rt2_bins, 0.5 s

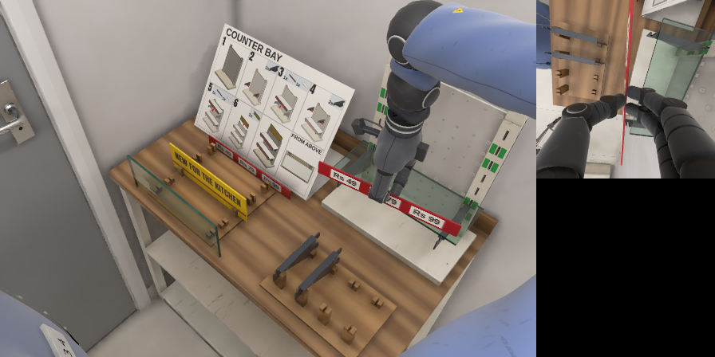R 750 -104 231, 7 0 -100, 99 11 7, 0, tips 0 -10 175, 15 9 177, -15 9 177. Camera 152 -312 934, 50 43 -75, 65 -76 0

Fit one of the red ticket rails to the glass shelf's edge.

0 149 128 101 129 127 102 255 128 128 128 128 128 128 128 128 128
